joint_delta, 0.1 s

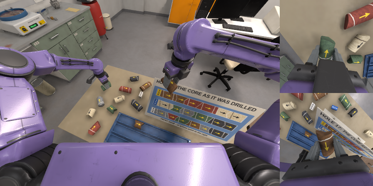R joints 120 50 84 121 -26 -117 -94, 387 -145 342, 0 -1 -100, 42 -91 1, 45. L joints 117 29 26 85 -38 -57 -6, 557 274 87, 0 0 -100, -76 -65 0, 46. Torso joints 844. Base. Head 0 59. Camera 118 0 695, 52 0 -86, 0 -100 0

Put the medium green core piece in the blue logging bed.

R453403570499503508324489 L504501499504500499501488 B500500500
